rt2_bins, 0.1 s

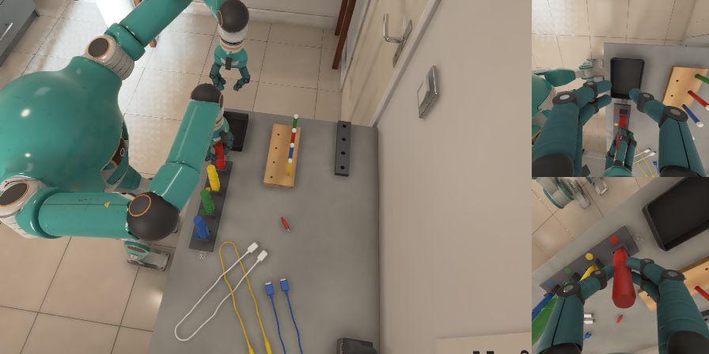R 436 58 115, 0 0 -100, 49 87 0, 16, tips 0 -16 145, 12 16 146, -12 18 146. L 435 249 195, -12 0 -99, 99 0 -12, 24, tips 0 21 146, 12 -20 146, -12 -20 146. Base. Camera 639 -433 948, -6 46 -89, 99 15 2

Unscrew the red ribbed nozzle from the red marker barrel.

0 128 128 128 128 128 171 253 128 127 128 128 128 128 128 129 127 128 128 128 128 128 128 205 128 128 128 128 128 128 128 128 128 128 128 128
